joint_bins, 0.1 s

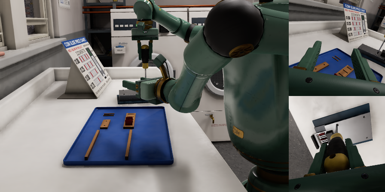R joints 138 97 -102 120 -144 151 -117, 329 -471 199, 0 0 -100, 98 -19 0, 33. L joints 112 20 -129 121 -33 -56 -25, 457 -98 170, 42 -91 0, -91 -42 0, 58. Torso joints 269. Base. Camera 646 770 355, -23 -94 -25, -97 25 -2

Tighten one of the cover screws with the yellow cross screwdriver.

128 128 127 128 129 126 129 0 128 128 128 128 128 128 128 135 128 128 128 128
